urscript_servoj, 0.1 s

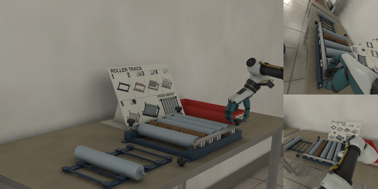R joints 27 57 52 84 -82 -74, 413 -605 90, 0 0 -100, 76 66 0, 48, tips 15 15 124, 24 78 126, 6 78 125, -10 41 64, -21 39 59. Torso joints 430. Base. Camera 100 1214 532, 38 -90 -19, -92 -40 5
servoj([0.4716, 0.9970, 0.9110, 1.4592, -1.4296, -1.2841])
rq_move(128)
set_thumb([0.015, 0.015, 0.124])
set_index([0.024, 0.078, 0.126])
set_middle([0.006, 0.078, 0.125])
set_ring([-0.010, 0.041, 0.064])
set_little([-0.021, 0.039, 0.059])
set_torso([0.430])
set_base([0.000, 0.000, 0.0000])

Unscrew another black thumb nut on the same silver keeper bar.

servoj([0.2396, 1.0854, 1.1250, 1.5523, -1.1903, -0.9787])
set_base([0.000, 0.000, 0.0002])
